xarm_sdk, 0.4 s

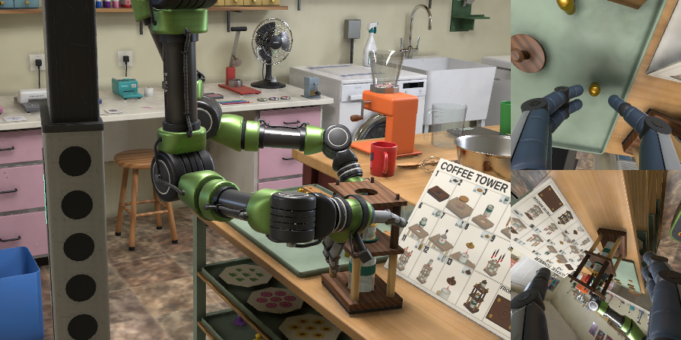R 379 -442 226, 57 54 -62, -81 22 -55, 126, tips 0 -75 146, 12 74 147, -12 74 147. L 549 -10 64, 0 0 -100, 31 -95 0, 35, tips 0 26 145, 12 -26 146, -12 -26 147. Base. Camera -198 -1606 725, 28 92 -27, 96 -29 2
right.set_servo_cartesian([378.9, -442.0, 225.6, -138.7, 33.8, -79.1])
right.set_gripper_position(850)
right.move_thumb(0.0, -74.9, 145.6)
right.move_index(11.5, 73.6, 146.7)
right.move_middle(-11.5, 73.6, 146.7)
left.set_servo_cartesian([549.0, -9.7, 64.4, -179.9, 0.1, 17.8])
left.set_gripper_position(236)
left.move_thumb(0.0, 26.3, 145.2)
left.move_index(11.5, -25.6, 146.3)
left.move_middle(-11.5, -26.1, 146.7)
base.move(0.0, 0.0, 0.0)

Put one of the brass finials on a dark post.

left.set_servo_cartesian([549.3, -10.9, 45.7, -179.9, 0.1, 17.8])
left.set_gripper_position(235)
left.move_thumb(0.0, 26.6, 145.2)
left.move_index(11.5, -25.4, 146.2)
left.move_middle(-11.5, -25.6, 146.1)
